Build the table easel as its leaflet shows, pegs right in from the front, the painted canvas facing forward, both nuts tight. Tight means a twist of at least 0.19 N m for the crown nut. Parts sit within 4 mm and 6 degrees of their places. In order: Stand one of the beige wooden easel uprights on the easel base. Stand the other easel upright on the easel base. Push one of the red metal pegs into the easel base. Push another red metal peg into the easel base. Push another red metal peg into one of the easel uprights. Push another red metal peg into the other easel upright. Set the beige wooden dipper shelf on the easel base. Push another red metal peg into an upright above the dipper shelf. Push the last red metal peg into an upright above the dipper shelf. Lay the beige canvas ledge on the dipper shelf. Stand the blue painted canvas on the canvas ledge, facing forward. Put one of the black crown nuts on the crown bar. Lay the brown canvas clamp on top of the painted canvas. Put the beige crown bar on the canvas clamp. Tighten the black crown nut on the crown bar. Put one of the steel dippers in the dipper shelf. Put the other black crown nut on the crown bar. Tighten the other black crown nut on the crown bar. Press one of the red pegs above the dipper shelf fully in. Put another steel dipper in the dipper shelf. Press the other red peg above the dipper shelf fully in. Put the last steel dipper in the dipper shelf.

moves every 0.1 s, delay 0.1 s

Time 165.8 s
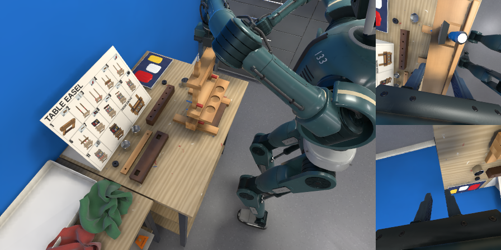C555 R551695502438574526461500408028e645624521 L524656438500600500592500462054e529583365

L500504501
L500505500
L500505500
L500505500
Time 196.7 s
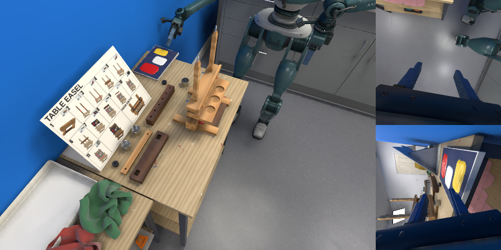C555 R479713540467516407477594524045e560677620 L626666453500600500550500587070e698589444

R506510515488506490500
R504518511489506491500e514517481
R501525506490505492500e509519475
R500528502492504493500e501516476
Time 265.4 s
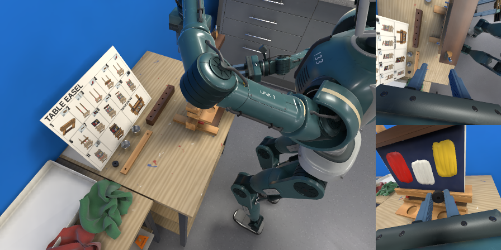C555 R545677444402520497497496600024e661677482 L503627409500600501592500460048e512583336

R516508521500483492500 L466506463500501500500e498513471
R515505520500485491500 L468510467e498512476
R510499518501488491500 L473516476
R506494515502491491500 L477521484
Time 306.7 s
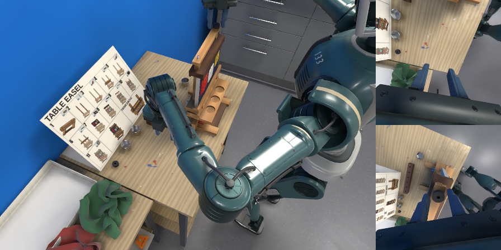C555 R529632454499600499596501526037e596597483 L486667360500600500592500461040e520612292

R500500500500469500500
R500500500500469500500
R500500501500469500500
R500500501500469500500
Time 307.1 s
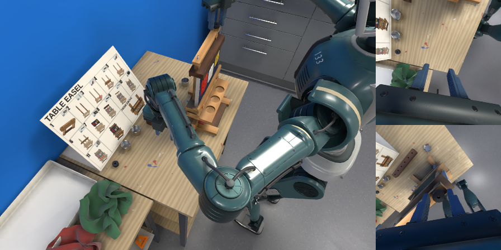C555 R529632454500600499578501563037e596599483 L486667360500600500592500461040e520612292

R500500500500469500500
R501500500500470500500
R501500500500470500500
R500500500500469500500
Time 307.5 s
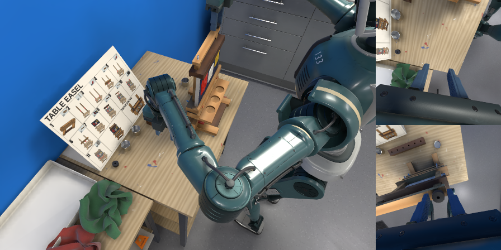C555 R529632454500600499542501591037e595600483 L486667360500600500592500461040e520612292

R500500500500469500500
R500500500500469500500
R500500500501469500500
R500500500501469500500
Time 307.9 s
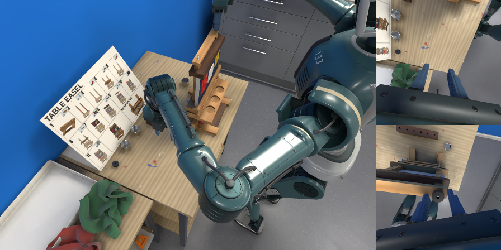C555 R530632454501600499496501600037e595602483 L486667360500600500592500461040e520612292

R500501499500469500500
R500501499500469500500
R500500500500474500500
R500499500500486500500
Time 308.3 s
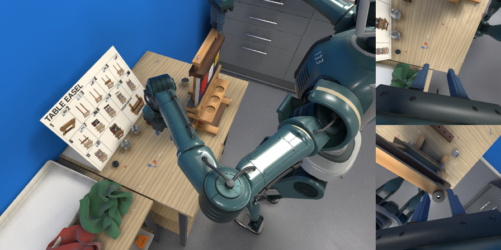C555 R530632454501600500452501588037e594603482 L486667360500600500592500461040e520612292

hold
hold
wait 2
R499500500
hold
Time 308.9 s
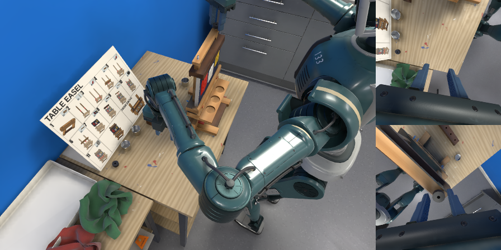C555 R530632454501600500441501581037e594603482 L486667360500600500592500461040e520612292

hold
hold
R500500500500500500494
hold
hold
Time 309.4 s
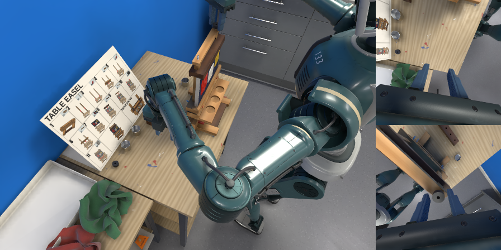C555 R530632454501600500441501581032e594603482 L486667360500600500592500461040e520612292

R500500500500500500494
hold
R500500500500500500494
hold
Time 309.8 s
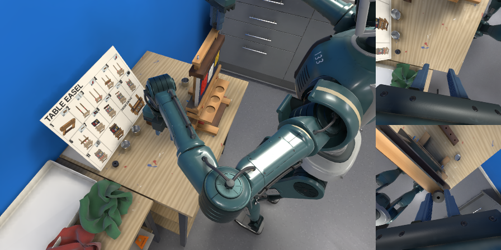C555 R530632454501600500441501581025e594603482 L486667360500600500592500461040e520612292

hold
hold
R500500500500500500494
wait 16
R500500500500506500500
R500500500500521500500
R500500500500534500500
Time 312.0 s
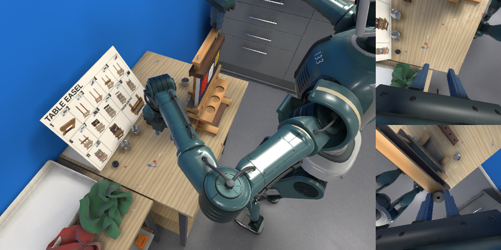C555 R530632454501600500444501583023e594603482 L486667360500600500592500461040e520612292

R500500500500539500500
R500500501500540500500
R500500501500540500500
R500500500500540500500
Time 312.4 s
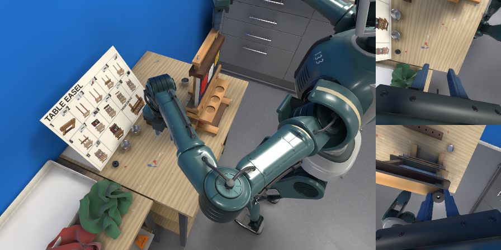C555 R529632454501600499503501600023e594603482 L486667360500600500592500461040e520612292

R501500500500540500500
R501500500500540500500
R500500500500540500500
R500500500500540499500
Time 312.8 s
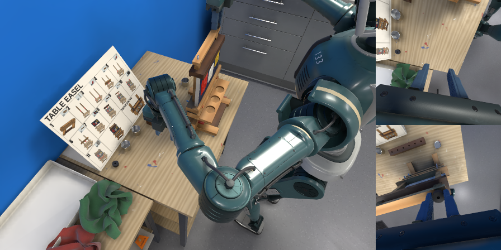C555 R529632454500600499553501585023e594603483 L486667360500600500592500461040e520612292

R500500500500540499500
R500500500500540500500
R501500501500540500500
R501500501500540499500
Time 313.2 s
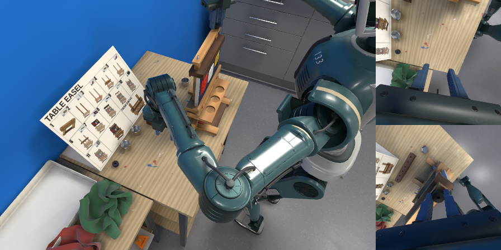C555 R529632454499600499592501540023e594603483 L486667360500600500592500461040e520612292

R500500500501539499500
R500500500501539499500
R501500500500540500500
R501500500500540500500
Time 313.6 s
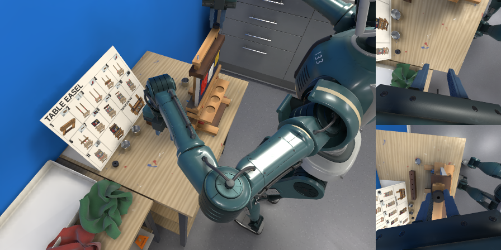C555 R529632455499600499598501482023e594603483 L486667360500600500592500461040e520612292

R500500500500540500500
R500500500500540500500
R500500500500532500500
R500500500500517500500
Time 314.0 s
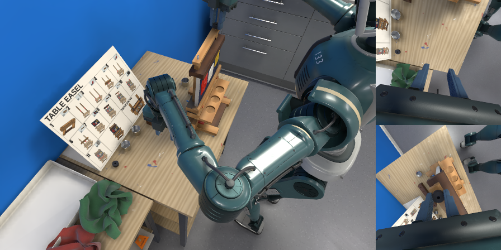C555 R530632455499600500571501430023e595603483 L486667360500600500592500461040e520612292

hold
hold
R500500500500500500515
hold
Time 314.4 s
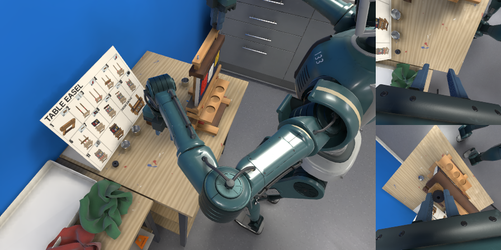C555 R530632455498600500560501420023e595603483 L486667360500600500592500461040e520612292

hold
hold
hold
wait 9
R500500500500495500500
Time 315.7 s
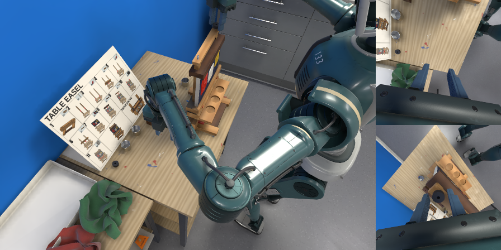C555 R530632455498600500560501420038e595603483 L486667360500600500592500461040e520612292

R500500500500483500500
R500500500500473500500
R500500499500470500500
R500500499500470500500
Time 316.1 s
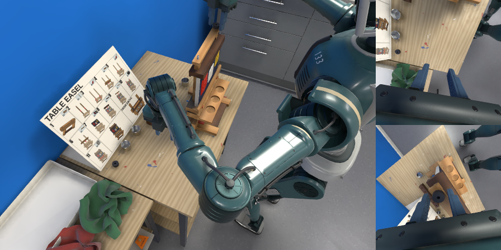C555 R530632455499600500576501435038e595604483 L486667360500600500592500461040e520612292

R499500499500469500500
R499500500500469500500
R500500500500469500500
R501500500500469500500
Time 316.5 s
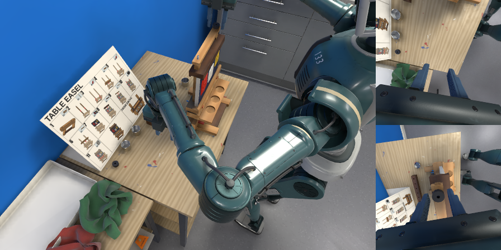C555 R529632454499600499597501476038e594605483 L486667360500600500592500461040e520612292

R500500500500469500500
R500500500500469500500
R500500500500469500500
R500500500500470500500
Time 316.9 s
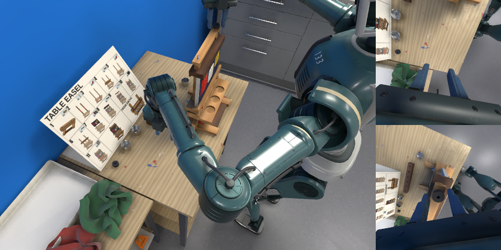C555 R529632454499600498596501528038e593606483 L486667360500600500592500461040e520612292

R500500500500470500500
R500500500500469500500
R500500500500469500500
R500500500500469500500
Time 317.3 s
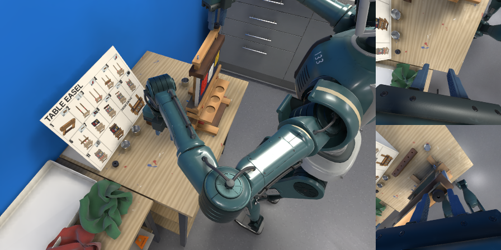C555 R529632454500600498577501563038e593606482 L486667360500600500592500461040e520612292

R500500500500469500500
R500500500500469500500
R500500501500469500500
R500500501500470500500
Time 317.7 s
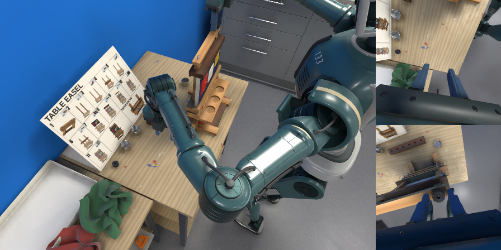C555 R529632454501600498540501591038e592607482 L486667360500600500592500461040e520612292

R500500500500470500500
R500500500501469500500
R500500500501469500500
R500500499500469500500
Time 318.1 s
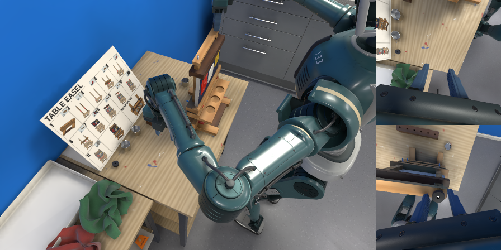C555 R530632454501600499495501600038e592607482 L486667360500600500592500461040e520612292

R500500500500469500500
R500500500500469500500
R500500500500474500500
R500500500500486500500
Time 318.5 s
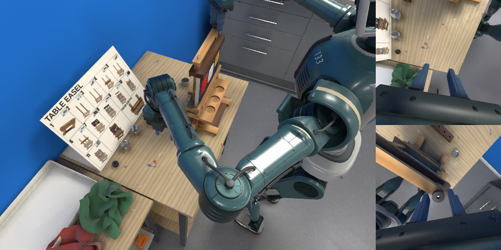C555 R530632454502600500451501587038e592608481 L486667360500600500592500461040e520612292

hold
hold
hold
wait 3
R501500500500500500494
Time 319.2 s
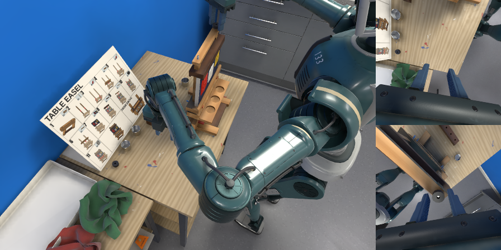C555 R530632454502600500441501580038e592608481 L486667360500600500592500461040e520612292

hold
R500500500
R499500500500500500494
hold
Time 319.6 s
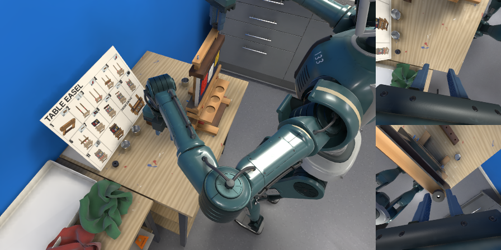C555 R530632454502600500441501580029e592608481 L486667360500600500592500461040e520612292

R500500500500500500494
hold
R500500500500500500494
hold
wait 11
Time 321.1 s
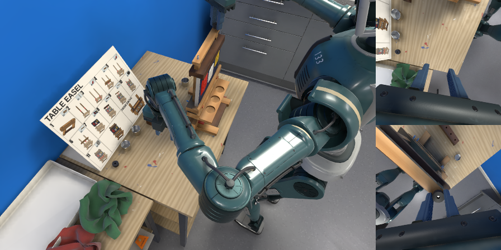C555 R530632454502600500441501580023e592608481 L486667360500600500592500461040e520612292

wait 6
R500500500500505500500
R501500500500519500500
R501500500500531500500
R500500500500535500500
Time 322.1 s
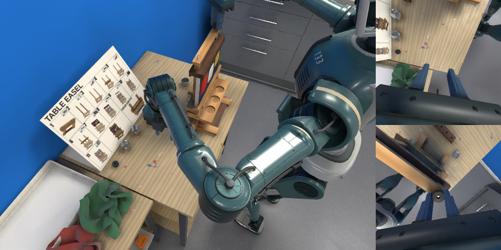C555 R530632454501600500457501590023e592608481 L486667360500600500592500461040e520612292

R500500500500535500500
R500500500500535500500
R500500500500535500500
R500500500500536500500
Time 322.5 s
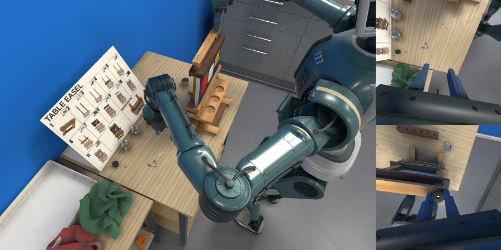C555 R530632454501600499508501600023e592609481 L486667360500600500592500461040e520612292

R500500499500536500500
R500500500500535499500
R500500500500535499500
R501500500500535500500
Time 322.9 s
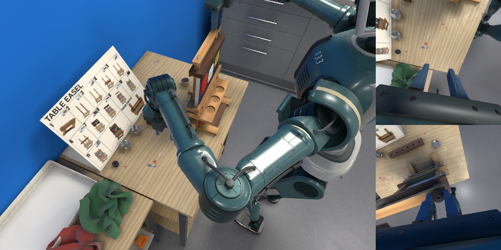C555 R529632454501600498558501582023e591610481 L486667360500600500592500461040e520612292

R501500500500535500500
R500500500500536500500
R500500500500536499500
R500500500500535499500
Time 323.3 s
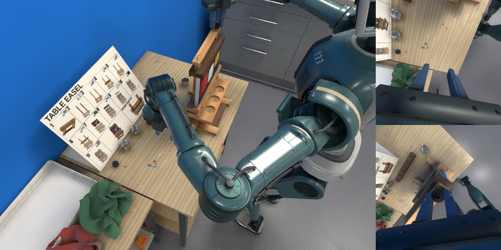C555 R529632454499600498591501541023e592611482 L486667360500600500592500461040e520612292

R500500500501535500500
R501500500501535500500
R501500500500535500500
R500500500500536500500
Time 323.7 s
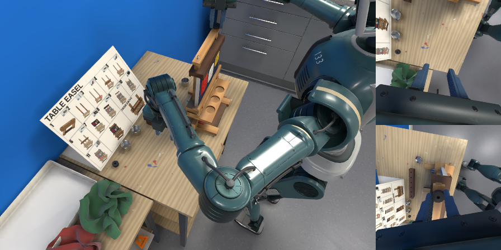C555 R530632454499600499599501490023e592611482 L486667360500600500592500461040e520612292

R500500500500536499500
R500500500500530499500
R500500500500516500500
hold
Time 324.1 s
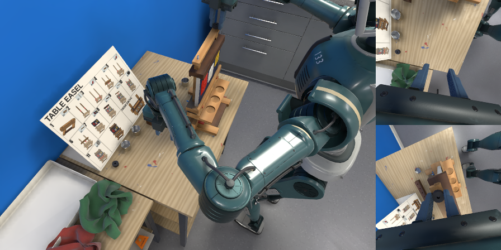C555 R530632454499600499584501446023e592611482 L486667360500600500592500461040e520612292

hold
R500500500500500500514e502496501
hold
hold
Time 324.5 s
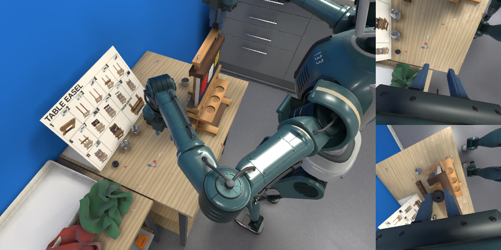C555 R530632454498600499583501445030e592610482 L486667360500600500592500461040e520612292

hold
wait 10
Re501496501
Re505487503
Re508480503
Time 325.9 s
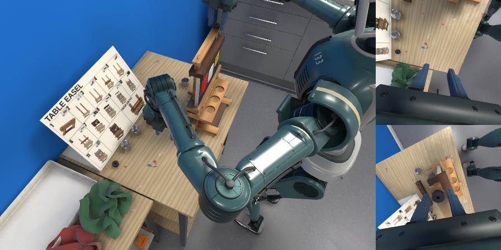C555 R529632454498600499583501445037e593607483 L486667360500600500592500461040e520612292

Re508478502
Re508477501
Re508476500
Re508477498
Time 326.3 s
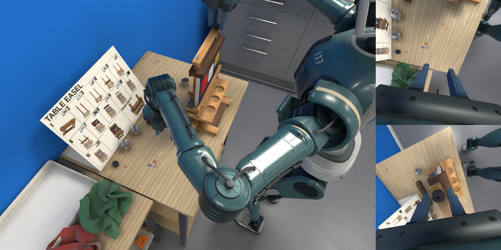C555 R530632454498600499583501445037e597598483 L486667360500600500592500461040e520612292

hold
hold
Re501497499
hold
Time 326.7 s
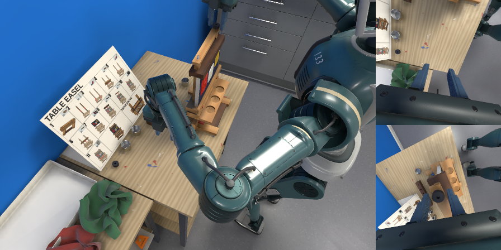C555 R530632454498600499583501445037e598594483 L486667360500600500592500461040e520612292

hold
R501500500500500499500
R501501500501500498500
hold
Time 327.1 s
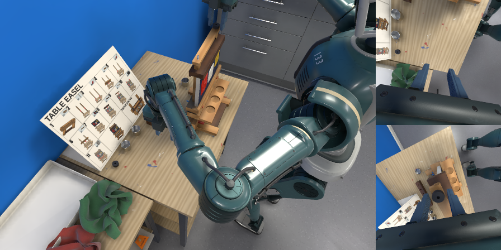C555 R530632455499600499583501445037e598594483 L486667360500600500592500461040e520612292

hold
hold
R500500500500500500494
hold
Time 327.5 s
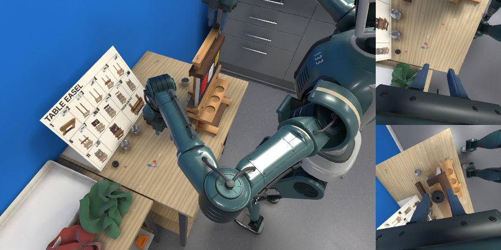C555 R530632454500600500583500445037e598593482 L486667360500600500592500461040e520612292

hold
R500500500500500500494
hold
R500500500500500500494
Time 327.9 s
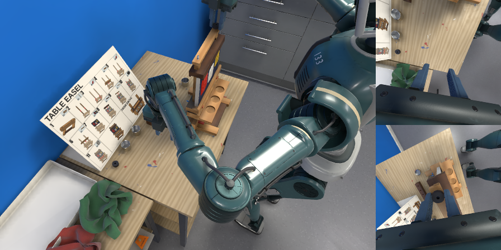C555 R530632454500600500583500445026e598593482 L486667360500600500592500461040e520612292

hold
hold
hold
R500500500500500500494
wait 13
R500500500500500500515
R500500500500500500514
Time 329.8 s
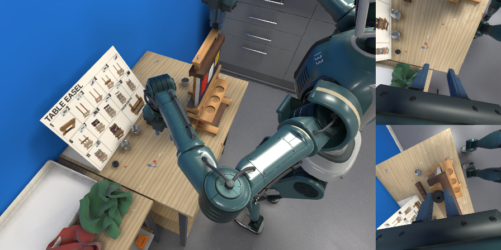C555 R530632455500600500583500445024e598593482 L486667360500600500592500461040e520612292

hold
hold
hold
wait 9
R500500500500493500500
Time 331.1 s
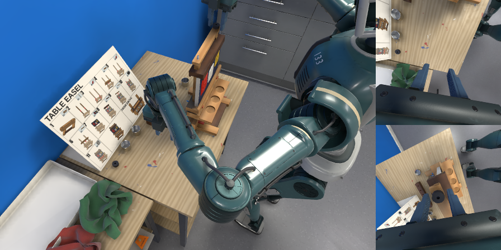C555 R530632454500600500583500445037e598593482 L486667360500600500592500461040e520612292

R500500500500481500500
R500500500500472500500
R500500500500469500500
R500500500500469500500
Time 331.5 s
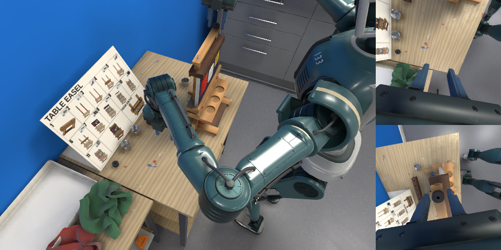C555 R530632454500600500596500472037e597595482 L486667360500600500592500461040e520612292

R500500500500469500500
R500500500500469500500
R500500500500469500500
R500500500500469500500
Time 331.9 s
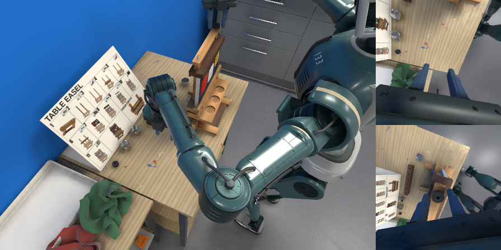C555 R530632454500600500598500519037e597597482 L486667360500600500592500461040e520612292

R500500500500470500500
R500500500500470500500
R500500500500469500500
R500501500500469500500
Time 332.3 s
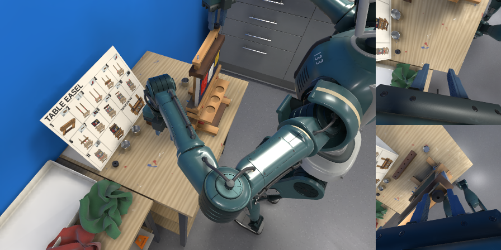C555 R530632454500600500580500560037e596598483 L486667360500600500592500461040e520612292

R500500500500469500500
R500500499500469500500
R500500500500469500500
R500500500500469500500
